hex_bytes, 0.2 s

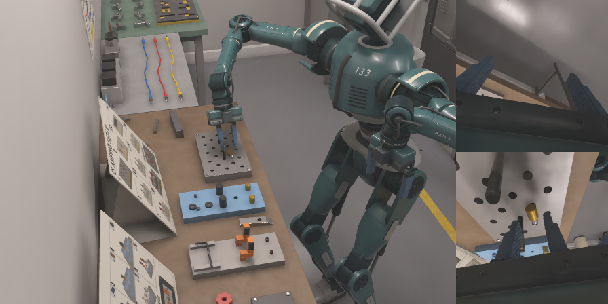R -32 1037 1501, 12 91 -40, 96 0 27, 34. L 378 882 1089, 0 100 0, 48 0 -87, 110. Base. Camera 1108, -2 58 81, 100 3 0

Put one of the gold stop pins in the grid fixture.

81F8048837FA8007F3B12800800800800800800000800800800
